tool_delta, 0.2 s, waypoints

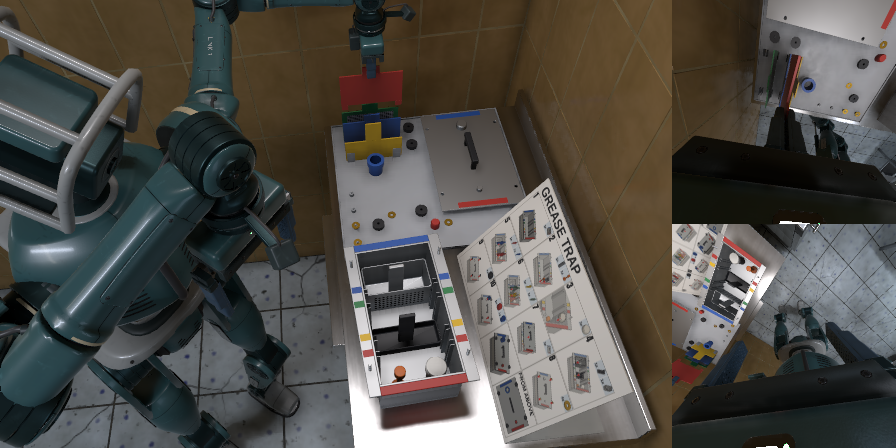R -138 582 335, 0 100 0, -58 0 -82, 110. L 18 864 1005, 0 100 4, 7 4 -100, 2. Base. Camera 1144, -6 83 56, 100 7 0

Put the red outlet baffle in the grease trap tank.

R500500501 L503600496499500500498 B500500500
